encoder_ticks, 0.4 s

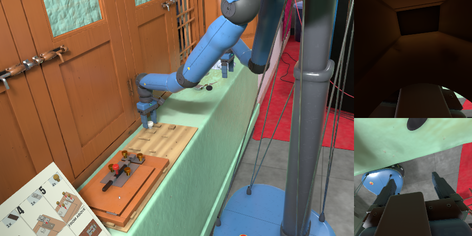R joints 42 9 103 0 -112 -41, 379 -481 133, 0 0 -100, 0 -100 0, 94. L joints -19 36 44 0 -80 7, 600 37 38, 1 0 -100, -22 -98 0, 50. Torso joints 662. Base. Camera -230 1166 791, 45 -76 -47, -88 -47 -9
2522,2147,3221,2049,776,1576,94,1831,2456,2549,2046,1142,2123,50,662,0,0,2048

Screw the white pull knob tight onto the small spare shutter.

2522,2147,3221,2049,777,1576,94,1831,2457,2549,2046,1142,2124,10,662,0,0,2048
